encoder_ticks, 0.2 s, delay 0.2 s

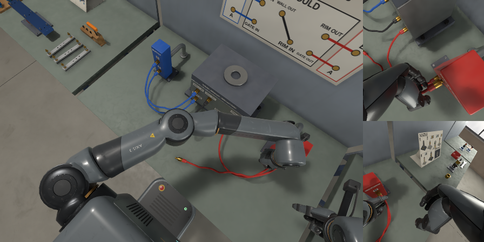R joints 91 111 -73 123 -84 96 -68, 412 -300 324, 4 35 -93, 22 -92 -34, 30, tips 17 23 123, 26 70 124, 6 70 124, -13 40 67. L joints 90 2 -80 42 -88 73 -30, 557 -248 140, 11 -70 -70, -2 -71 71, 20, tips 16 -28 123, 25 -65 125, 6 -65 124, -13 -41 64. Torso joints 716. Base. Camera 250 6 871, 27 21 -94, 63 -78 0
3081,3307,1217,3452,1097,3141,1272,30,17,23,123,26,70,124,6,70,124,-13,40,67,3077,2068,1134,2527,1046,2875,1710,20,16,-28,123,25,-65,125,6,-65,124,-13,-41,64,716,0,0,2048

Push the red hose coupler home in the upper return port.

3081,3307,1217,3452,1096,3141,1272,30,17,23,123,25,70,124,6,71,124,-13,41,67,3076,2065,1135,2524,1047,2876,1707,16,17,-31,123,25,-61,125,6,-63,124,-13,-40,66,716,0,0,2048
